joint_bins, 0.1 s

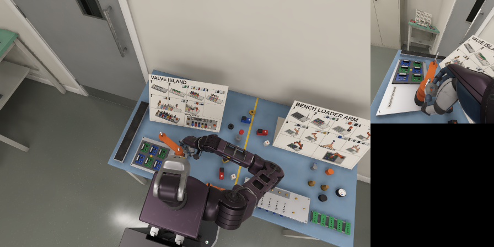R joints 44 35 -76 124 54 -56 31, 311 59 984, -32 20 -93, 54 84 0, 17, tips 15 18 91, 14 57 92, 5 37 57, -9 35 51, -18 34 46. Torso joints 802. Base. Camera -8 -71 2076, 39 14 -91, 27 -96 -3

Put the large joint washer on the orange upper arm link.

129 120 128 123 126 126 130 44 128 128 128 128 128 128 128 128 128 128 128 128 128 128 128 128 128 128 128
